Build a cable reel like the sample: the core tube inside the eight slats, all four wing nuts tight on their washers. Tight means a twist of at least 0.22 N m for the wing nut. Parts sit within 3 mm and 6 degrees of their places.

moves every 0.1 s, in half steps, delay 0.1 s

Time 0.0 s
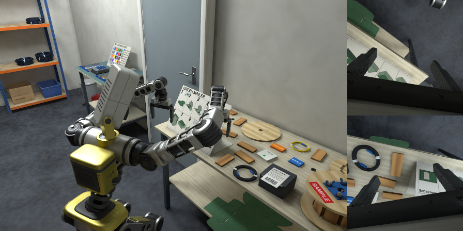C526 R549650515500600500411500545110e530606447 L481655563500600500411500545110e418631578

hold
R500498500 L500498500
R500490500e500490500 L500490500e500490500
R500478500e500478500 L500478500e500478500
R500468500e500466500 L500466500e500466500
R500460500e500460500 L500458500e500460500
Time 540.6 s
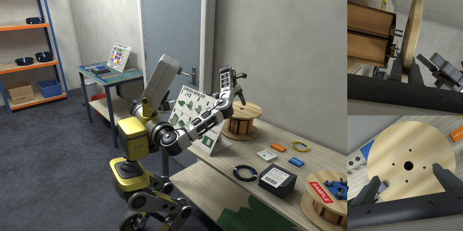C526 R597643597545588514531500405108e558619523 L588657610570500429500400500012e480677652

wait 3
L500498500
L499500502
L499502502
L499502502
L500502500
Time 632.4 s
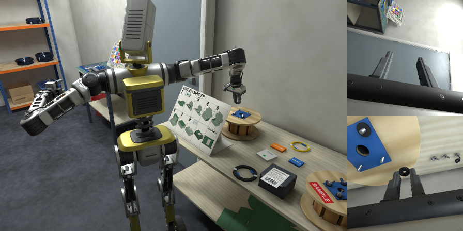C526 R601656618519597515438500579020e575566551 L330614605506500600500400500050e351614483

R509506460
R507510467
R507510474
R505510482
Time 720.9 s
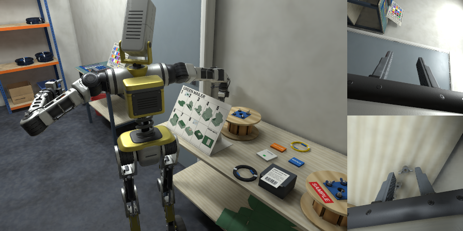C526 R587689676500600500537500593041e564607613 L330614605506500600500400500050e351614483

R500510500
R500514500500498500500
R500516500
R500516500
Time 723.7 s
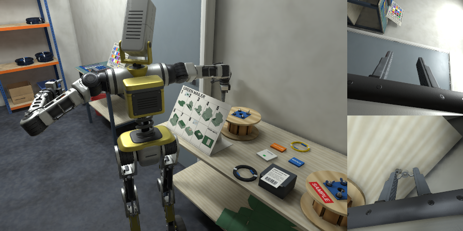C526 R588674673500600500504500600033e570599607 L330614605506500600500400500050e351614483

R502472471500462500500
R503474466499462502500
R501474465499462502500
R502474468500462500500
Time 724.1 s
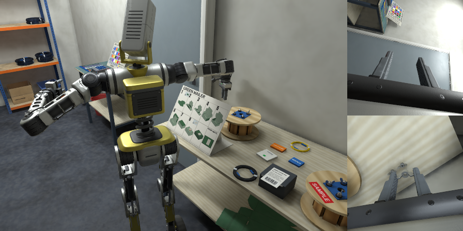C526 R588668666500600500475500597033e574591600 L330614605506500600500400500050e351614483

R502472468500462500500
R502474468500462500500e512472470
R502476468500462500500
R500478467499462502500
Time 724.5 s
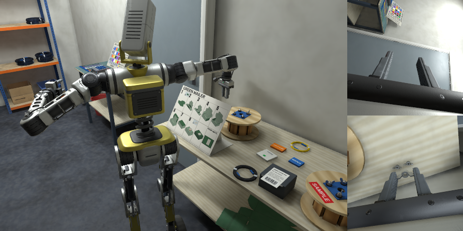C526 R589663660500600501449499586033e577583593 L330614605506500600500400500050e351614483

R500482467497462501500
R502486468498462499500
R502490468500464500500
R502492468500464500500
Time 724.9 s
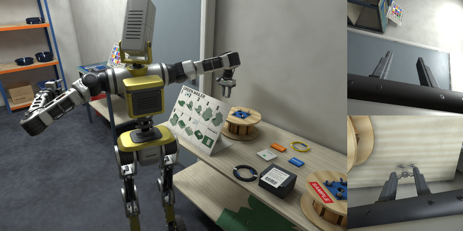C526 R589659653501600500427500568033e578578587 L330614605506500600500400500050e351614483

R501492469500462500500
R499492468500462500500
R500492467499462502500
R502492468499462502500
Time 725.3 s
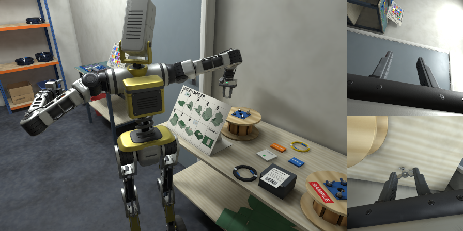C526 R589657646500600501411500545033e578573581 L330614605506500600500400500050e351614483

R502492468500462500500
R502494468500462500500
R502494468500462500500
R502492468500462500500
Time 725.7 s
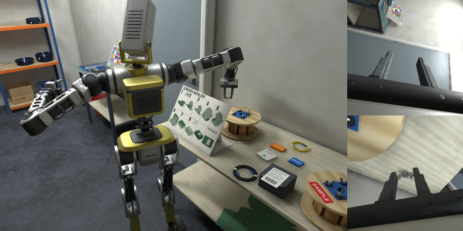C526 R589656639500600500402500518033e578569575 L330614605506500600500400500050e351614483

R501492465500464500500
R501492465500464500500
R503494466500462500500
R502496468500462500500
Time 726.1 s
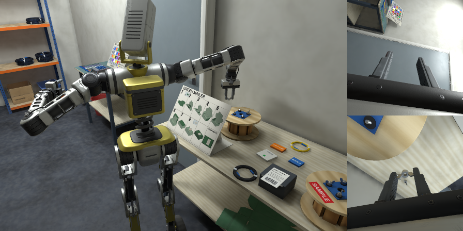C526 R589654631500600501401500490033e578566569 L330614605506500600500400500050e351614483

R500498467500462500500
R502500468500462500500
R502500468498462499500
R502500468498462499500
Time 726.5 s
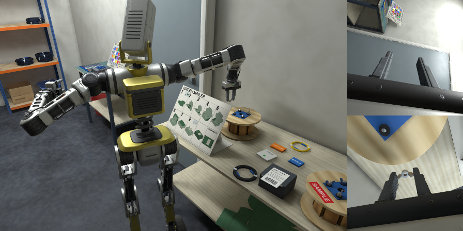C526 R590654624500600501407500462033e577564563 L330614605506500600500400500050e351614483

R502500468500462500500
R502500468499462502500
R502500468499462502500
R501500469500462500500
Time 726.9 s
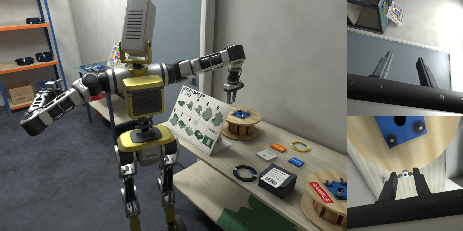C526 R590654617500600500422500438033e576563557 L330614605506500600500400500050e351614483

R501502469500462500500
R502502468500462500500e495504468
R502502468500462500500
R502500468500462500500
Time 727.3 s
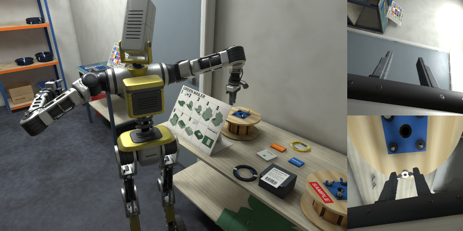C526 R590654611500600500443500418033e574563551 L330614605506500600500400500050e351614483

R501500469500464500500
R501502472500466500500
R505502474500470500500
R502502478500474500500
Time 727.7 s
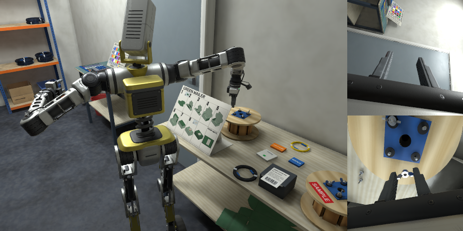C526 R591655604499600500466500406033e572563545 L330614605506500600500400500050e351614483

R500504481500478500500
R501506484500480500500
R503506485500480500500
R501506487500480500500
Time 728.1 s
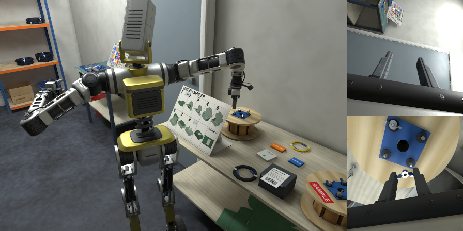C526 R591656600499600500482500402033e571564542 L330614605506500600500400500050e351614483

R499506487500484500500
R499506487500486500500
R501506491500490500500
R502508494500494500500
